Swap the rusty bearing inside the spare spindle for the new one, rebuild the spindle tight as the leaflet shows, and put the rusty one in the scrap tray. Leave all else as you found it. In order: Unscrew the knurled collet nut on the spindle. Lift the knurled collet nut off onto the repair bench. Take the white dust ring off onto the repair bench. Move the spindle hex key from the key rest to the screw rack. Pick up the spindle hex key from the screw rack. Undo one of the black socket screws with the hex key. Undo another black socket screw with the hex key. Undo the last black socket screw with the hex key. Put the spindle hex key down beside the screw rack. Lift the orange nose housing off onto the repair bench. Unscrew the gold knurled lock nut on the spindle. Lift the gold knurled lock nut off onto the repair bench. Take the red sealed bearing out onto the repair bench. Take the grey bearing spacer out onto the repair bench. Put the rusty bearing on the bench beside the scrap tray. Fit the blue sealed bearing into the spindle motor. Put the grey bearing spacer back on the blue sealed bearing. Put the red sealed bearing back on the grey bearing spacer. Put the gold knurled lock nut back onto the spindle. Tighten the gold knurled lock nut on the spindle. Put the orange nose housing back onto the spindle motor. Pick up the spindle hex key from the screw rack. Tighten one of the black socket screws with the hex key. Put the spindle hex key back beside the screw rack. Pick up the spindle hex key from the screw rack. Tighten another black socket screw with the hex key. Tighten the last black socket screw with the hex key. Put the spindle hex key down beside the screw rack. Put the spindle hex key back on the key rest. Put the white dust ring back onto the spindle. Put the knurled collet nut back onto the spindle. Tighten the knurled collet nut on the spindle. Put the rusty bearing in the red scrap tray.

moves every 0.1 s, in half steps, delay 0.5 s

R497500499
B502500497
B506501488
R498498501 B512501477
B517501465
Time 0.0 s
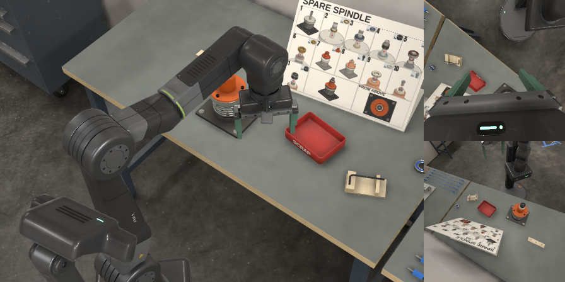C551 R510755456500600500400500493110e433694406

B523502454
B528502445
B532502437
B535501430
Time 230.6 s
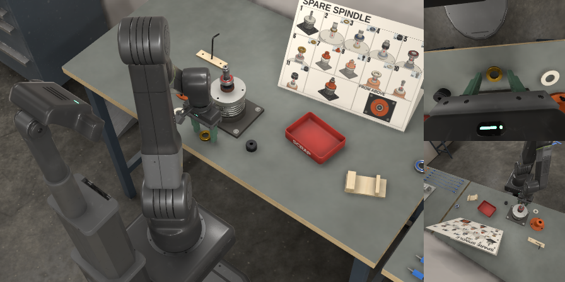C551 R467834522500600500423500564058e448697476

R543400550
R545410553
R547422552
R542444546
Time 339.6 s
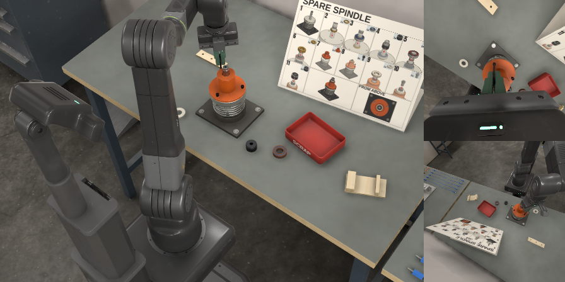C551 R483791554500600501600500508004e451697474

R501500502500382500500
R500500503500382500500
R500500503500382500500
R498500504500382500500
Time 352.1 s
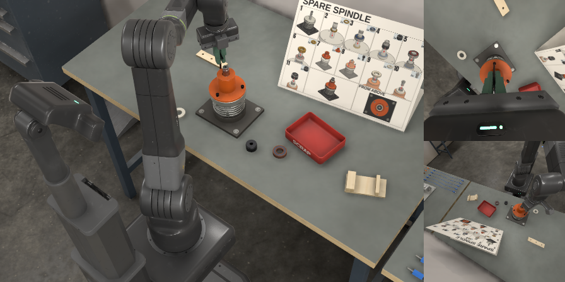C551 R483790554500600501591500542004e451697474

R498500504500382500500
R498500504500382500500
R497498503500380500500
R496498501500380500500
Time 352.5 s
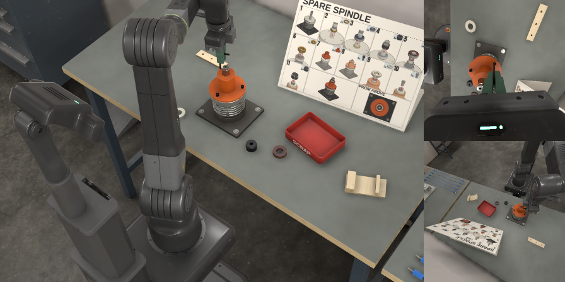C551 R484790555499600500526500597004e452697475

R494498500500382500500
R496500498500382500500
R496500498500382500500
R495498497500382500500
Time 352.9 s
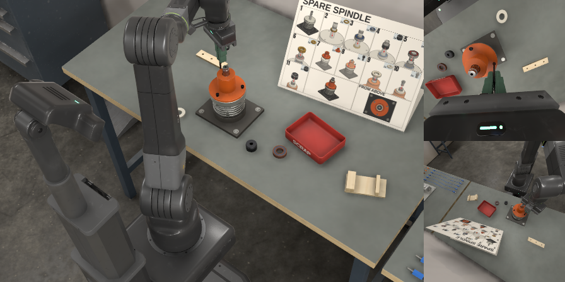C551 R484790556499600499451500587004e452698477

R493498495500382500500
R495498494500382500500
R498500494500382500500
R498500494500380500500
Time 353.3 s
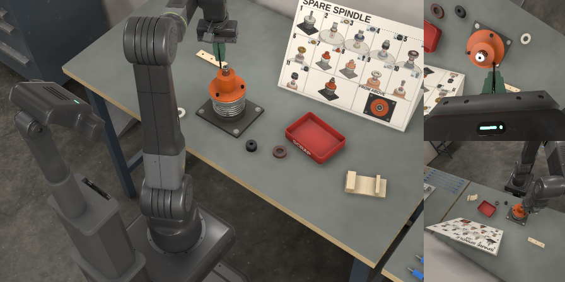C551 R483790557500600499400500506004e451698477

R499498493500380500500
R499498493500382500500
R502498493500382500500
R502498493501390502500
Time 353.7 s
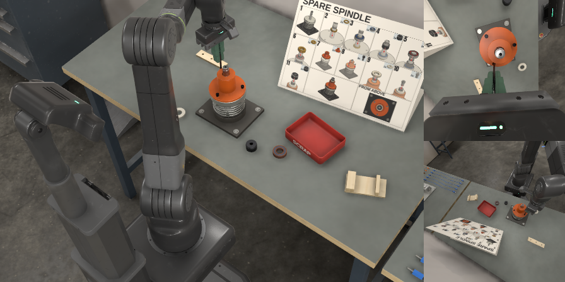C551 R481790556501600499431500427004e451698476

R502498496501430502500
R500500497500474500500
hold
hold
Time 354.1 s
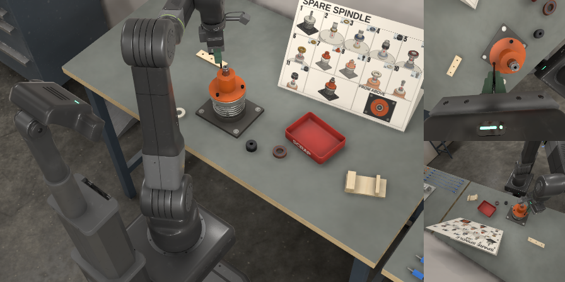C551 R481790555501600500502500400004e451697475

R500504497
R500510497500508500500
R500510500500548500500
R498506501500592500500
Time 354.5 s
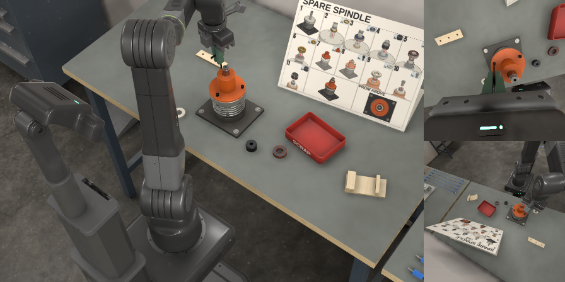C551 R482790555501600501562500421004e451697474

R498506504500614500500
R501506504500620500500
R501506504500620500500
R503506503500620500500
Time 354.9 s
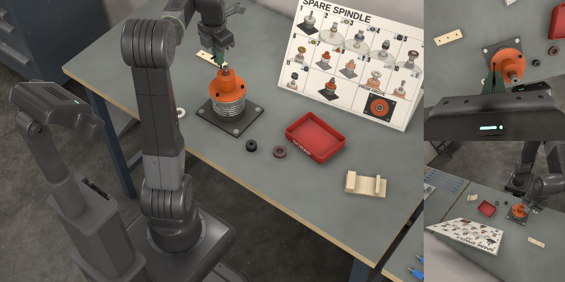C551 R481791555501600500560500420004e451697474

R504506502500620500500
R504506502500620500500
R506506500498620501500
R507506499498620501500
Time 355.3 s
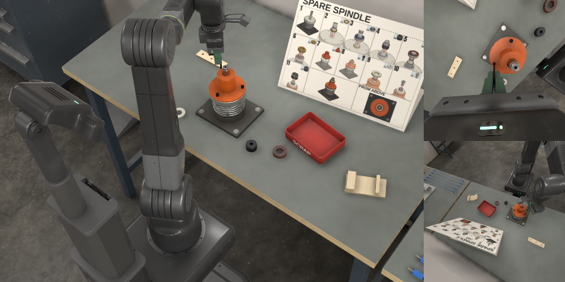C551 R481791555501600500499500400004e451697475

R506506498500620500500
R505506496499620498500
R506506495500620500500
R505506493498622501500
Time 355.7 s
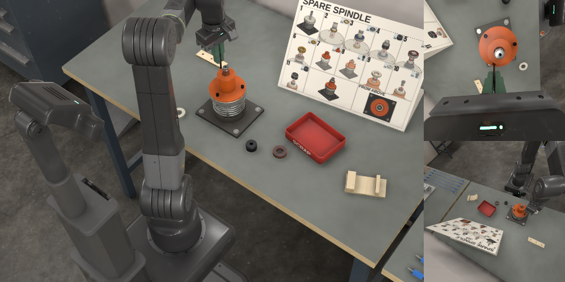C551 R482791557501600500416501446004e451698476

R504506492498622501500
R502506493500620500500
R501506492500620500500
R501506492498620501500
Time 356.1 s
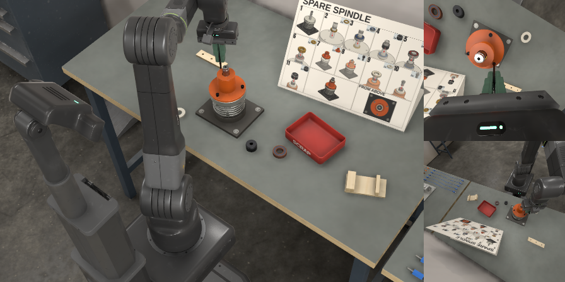C551 R483791557500600500405500531004e451698477

R498506491498620501500
R496506493500620500500
R496506493500620500500
R495506494498620501500
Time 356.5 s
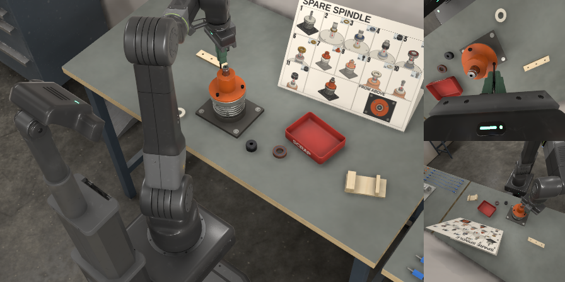C551 R484791556500600500464500593004e452698476

R495506497498620501500
R495506497500612500500
R496506498500570500500
R499506498500526500500
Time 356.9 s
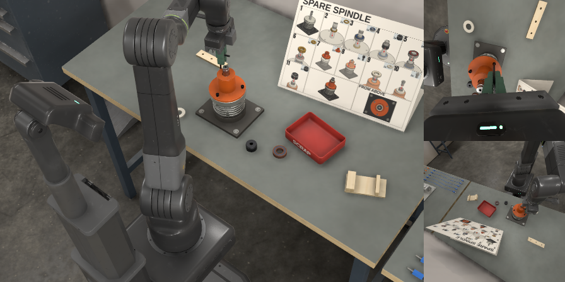C551 R484791555500600501549499587004e452697475

hold
hold
R499498498
R500492497498494501500
